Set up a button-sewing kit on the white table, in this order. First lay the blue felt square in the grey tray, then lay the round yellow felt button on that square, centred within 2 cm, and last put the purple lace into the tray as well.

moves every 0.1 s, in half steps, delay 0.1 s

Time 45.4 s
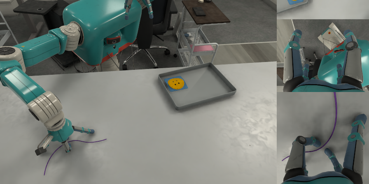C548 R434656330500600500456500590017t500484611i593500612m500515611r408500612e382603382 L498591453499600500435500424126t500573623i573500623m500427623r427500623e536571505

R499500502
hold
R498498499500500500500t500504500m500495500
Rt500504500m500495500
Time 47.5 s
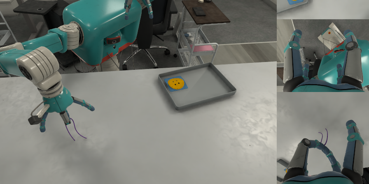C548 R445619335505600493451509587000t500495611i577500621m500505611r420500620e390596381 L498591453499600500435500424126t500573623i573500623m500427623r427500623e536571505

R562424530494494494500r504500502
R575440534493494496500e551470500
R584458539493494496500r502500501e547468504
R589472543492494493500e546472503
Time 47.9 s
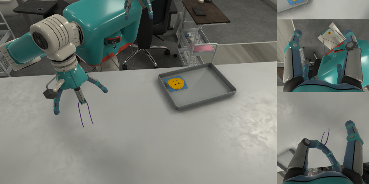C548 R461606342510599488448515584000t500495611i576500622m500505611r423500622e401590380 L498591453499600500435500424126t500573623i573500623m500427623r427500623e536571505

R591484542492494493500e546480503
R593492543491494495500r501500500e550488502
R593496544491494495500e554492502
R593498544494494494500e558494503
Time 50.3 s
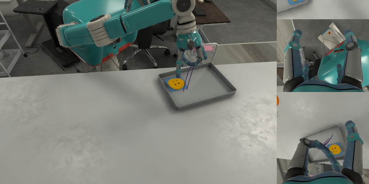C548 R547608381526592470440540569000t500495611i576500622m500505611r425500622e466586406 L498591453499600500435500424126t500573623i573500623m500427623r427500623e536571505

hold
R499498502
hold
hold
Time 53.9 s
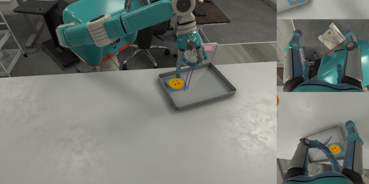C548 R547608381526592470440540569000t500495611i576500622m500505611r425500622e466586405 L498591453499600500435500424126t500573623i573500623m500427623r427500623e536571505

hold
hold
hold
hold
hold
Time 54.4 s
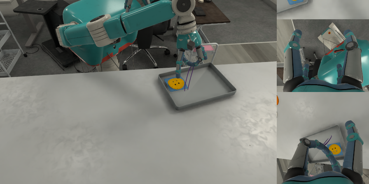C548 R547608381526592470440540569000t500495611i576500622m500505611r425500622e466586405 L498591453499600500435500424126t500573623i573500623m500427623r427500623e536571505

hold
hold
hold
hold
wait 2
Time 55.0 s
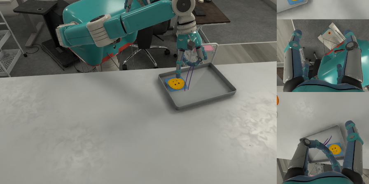C548 R547608381526592470440540569000t500495611i576500622m500505611r425500622e466586405 L498591453499600500435500424126t500573623i573500623m500427623r427500623e536571505

hold
hold
hold
hold
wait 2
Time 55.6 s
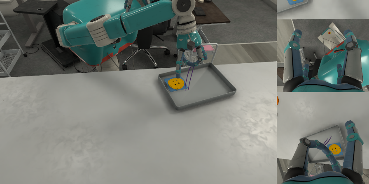C548 R547608381526592470440540569000t500495611i576500622m500505611r425500622e466586405 L498591453499600500435500424126t500573623i573500623m500427623r427500623e536571505

R497518501
R498542499
R498560499
R503568503
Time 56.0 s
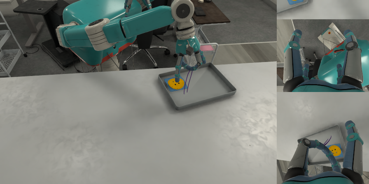C548 R547616381526592470440540569000t500495611i576500622m500505611r425500622e464590401 L498591453499600500435500424126t500573623i573500623m500427623r427500623e536571505

R513570513
R523566520
R532558530
R538550536
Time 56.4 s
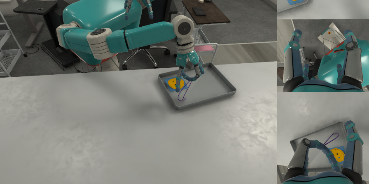C548 R552631385526592470440540569000t500495611i576500622m500505611r425500622e466597400 L498591453499600500435500424126t500573623i573500623m500427623r427500623e536571505

R542548538
R542548538
R539548534
R532546530
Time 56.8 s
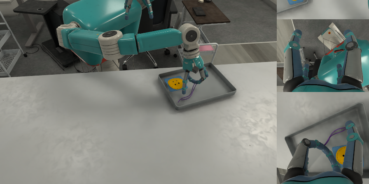C548 R561643393526592470440540569000t500495611i576500622m500505611r425500622e475603408 L498591453499600500435500424126t500573623i573500623m500427623r427500623e536571505

R522538522
R514526513t500505496
R506512506t500501498i505500498m500496496r494500497
Rt500493500i514500492m500506499r488500494
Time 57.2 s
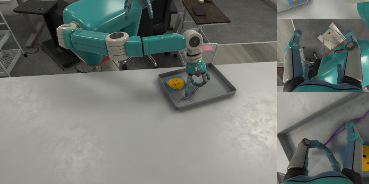C548 R565649396527592470440540569000t500495611i576500621m500505611r424500621e478607411 L498591453499600500435500424126t500573623i573500623m500427623r427500623e536571505

Rt500488500i515500490m500512500r484500491
Rt500488501i514500490m500513501r487500491
R499496502r491500493
Rm500504501
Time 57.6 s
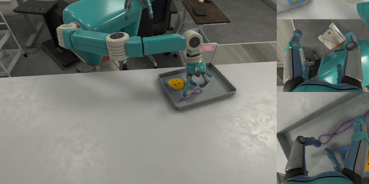C548 R565649396527591470440540569020t500483611i593500611m500516611r409500613e478607411 L498591453499600500435500424126t500573623i573500623m500427623r427500623e536571505

Ri503500498r494500495
hold
Ri502500499r497500497
R497494501
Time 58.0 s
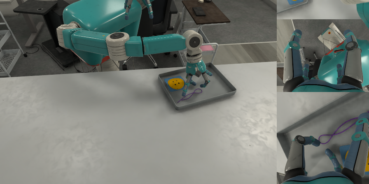C548 R565649396527592470440540569022t500482611i596500609m500517611r404500609e478607411 L498591453499600500435500424126t500573623i573500623m500427623r427500623e536571505

Rr499500499
Rt500501500r498500498
Rr498500498
Rr497500497
R500494500
R499478502
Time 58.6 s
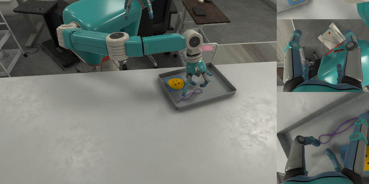C548 R565649396527591470440540569022t500483611i596500609m500518611r406500611e478606411 L498591453499600500435500424126t500573623i573500623m500427623r427500623e536571505

R497456503t500496500m500504500
R490436503t500487501m500513500
R484426505t500484505m500520508
R473420510t500481510m500519510
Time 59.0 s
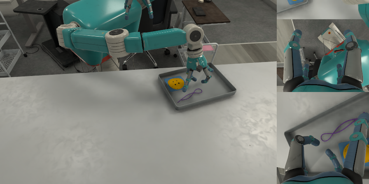C548 R564639396527591470440540569036t500475612i596500609m500524612r406500611e477600412 L498591453499600500435500424126t500573623i573500623m500427623r427500623e536571505

R466420514m500514509
R461430516t500493505
R463444515
R469458510500500500500
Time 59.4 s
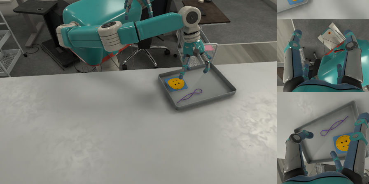C548 R556624399527591469440541569069t500459622i596500609m500541622r406500611e471592408 L498591453499600500435500424126t500573623i573500623m500427623r427500623e536571505

R478468509
R487482506t500499500
R495492502
hold
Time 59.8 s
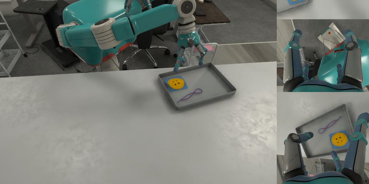C548 R553619401527591469440541569069t500459622i596500609m500542622r406500610e469590406 L498591453499600500435500424126t500573623i573500623m500427623r427500623e536571505

hold
R499496502
hold
hold
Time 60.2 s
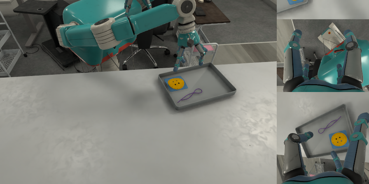C548 R553619401527591470440541569070t500459622i596500609m500542622r406500610e469589407 L498591453499600500435500424126t500573623i573500623m500427623r427500623e536571505

hold
hold
hold
hold
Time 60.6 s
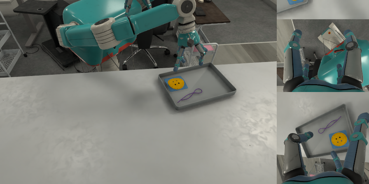C548 R553619401527591470440541569070t500459622i596500609m500542622r406500610e469589407 L498591453499600500435500424126t500573623i573500623m500427623r427500623e536571505

done
